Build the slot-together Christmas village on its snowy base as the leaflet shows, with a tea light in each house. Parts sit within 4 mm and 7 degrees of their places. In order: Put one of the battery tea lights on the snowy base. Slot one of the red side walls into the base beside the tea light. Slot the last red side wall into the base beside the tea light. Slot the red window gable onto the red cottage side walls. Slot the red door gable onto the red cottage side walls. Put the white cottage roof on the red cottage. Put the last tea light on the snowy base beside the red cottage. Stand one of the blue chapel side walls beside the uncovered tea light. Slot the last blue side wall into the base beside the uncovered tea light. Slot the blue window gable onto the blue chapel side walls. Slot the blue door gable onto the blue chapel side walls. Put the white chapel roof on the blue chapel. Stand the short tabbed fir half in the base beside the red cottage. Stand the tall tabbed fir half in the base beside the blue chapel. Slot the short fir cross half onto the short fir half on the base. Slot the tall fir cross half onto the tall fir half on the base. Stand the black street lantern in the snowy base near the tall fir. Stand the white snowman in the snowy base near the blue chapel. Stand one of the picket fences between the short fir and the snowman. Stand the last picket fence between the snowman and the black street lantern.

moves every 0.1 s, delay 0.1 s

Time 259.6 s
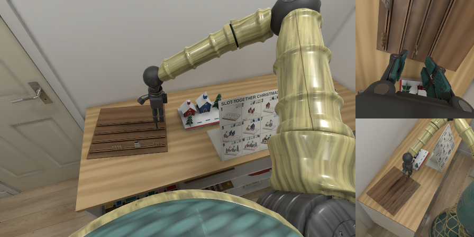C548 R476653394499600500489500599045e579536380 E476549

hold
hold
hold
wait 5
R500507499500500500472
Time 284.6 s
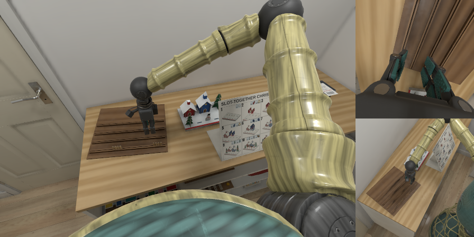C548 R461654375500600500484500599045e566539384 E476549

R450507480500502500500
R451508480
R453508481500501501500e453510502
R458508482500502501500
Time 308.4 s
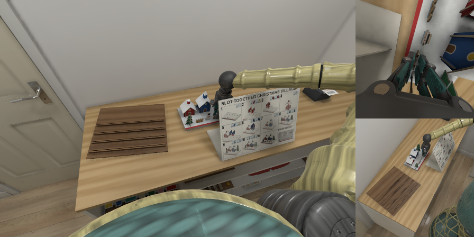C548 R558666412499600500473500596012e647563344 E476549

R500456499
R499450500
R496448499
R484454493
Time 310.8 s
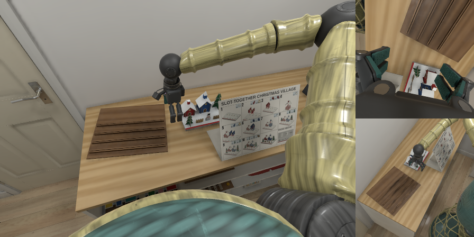C548 R495634384499600500473500596112e608540370 E476549

hold
hold
hold
hold
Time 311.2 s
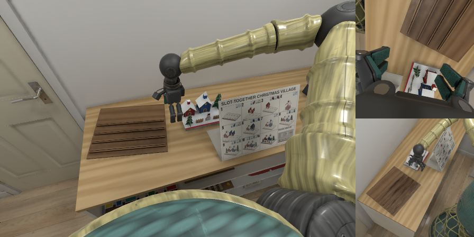C548 R495634384499600500473500596112e608540370 E476549

hold
hold
hold
hold
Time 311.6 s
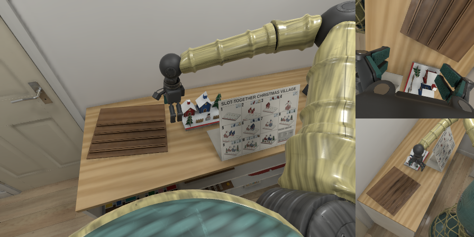C548 R495634384499600500473500596112e608540370 E476549

done
